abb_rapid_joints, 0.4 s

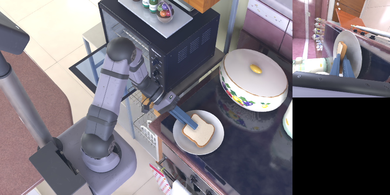R joints -25 43 124 -73 64 77, 417 -94 105, 22 -85 -49, -11 47 -87, 10. Torso joints 893. Camera -147 -548 1426, 33 43 -84, 74 -67 -5
MoveAbsJ [-24.7,43.1,124.3,-73.1,63.9,76.9], vmax, fine, tool0;
g_MoveTo 10.1;
Set_torso [892.8];

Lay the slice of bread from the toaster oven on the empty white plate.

MoveAbsJ [-19.4,34.8,127.5,-71.8,54.7,69.3], vmax, fine, tool0;
g_MoveTo 30.3;
